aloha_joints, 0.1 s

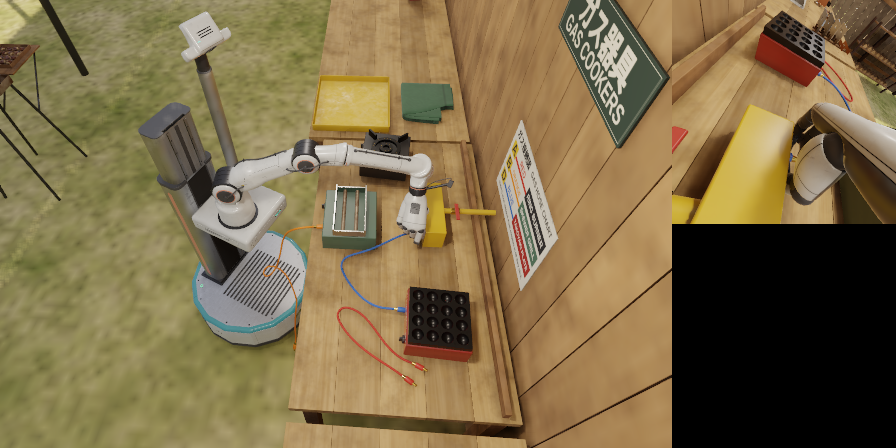R joints -26 57 44 -58 99 80, 776 243 850, 5 18 -98, 22 -96 -17, 0, tips 23 52 153, 25 84 156, 9 64 89, -14 61 79, -31 59 72. Torso joints 423. Base. Camera 984 -761 2212, -31 52 -80, 88 48 -2
[-0.456, 0.999, 0.773, -1.016, 1.723, 1.398, 0.00, 0.023, 0.052, 0.153, 0.025, 0.084, 0.156, 0.009, 0.064, 0.089, -0.014, 0.061, 0.079, -0.031, 0.059, 0.072, 0.423, 0.000, 0.000, 0.000]

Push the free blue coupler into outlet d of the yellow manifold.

[-0.477, 1.031, 0.728, -1.087, 1.756, 1.397, 0.00, 0.026, 0.067, 0.146, 0.028, 0.066, 0.147, 0.009, 0.064, 0.089, -0.014, 0.060, 0.080, -0.030, 0.059, 0.073, 0.422, 0.000, 0.000, -0.001]
